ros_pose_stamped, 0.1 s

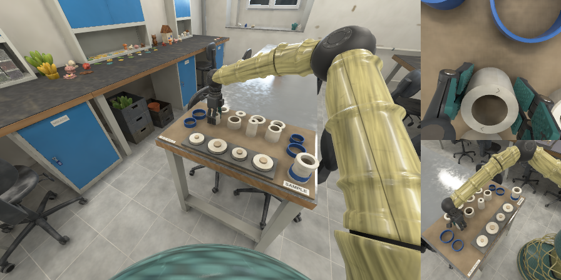R 881 -10 898, 0 0 -100, 89 -45 0, 59. Base. Camera 134 1 1401, 74 1 -67, 2 -100 0
pose: {position: {x: 0.8807, y: -0.0105, z: 0.8984}, orientation: {x: 0.853, y: 0.523, z: 0.000, w: 0.001}}
gripper: {position: 0.0588}
base: {forward: 0.0000, left: 0.0000, turn_left: 0.000}

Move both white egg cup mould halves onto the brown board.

pose: {position: {x: 0.8799, y: -0.0097, z: 0.8991}, orientation: {x: 0.853, y: 0.523, z: 0.000, w: 0.001}}
gripper: {position: 0.0740}
base: {forward: -0.0001, left: 0.0000, turn_left: 0.000}
